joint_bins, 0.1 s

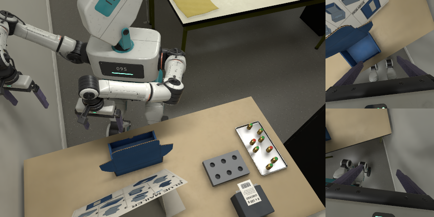R joints -7 124 30 105 -52 99 -151, 354 -365 205, 0 0 -100, 0 -100 0, 128. L joints 112 3 -75 68 -74 112 -108, 440 -21 211, 0 0 -100, 0 -100 0, 128. Torso joints 205. Base. Camera 880 245 1057, -55 -4 -84, -9 100 2

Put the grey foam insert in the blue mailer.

128 128 128 128 128 128 128 255 128 128 128 128 128 128 128 255 128 128 128 137
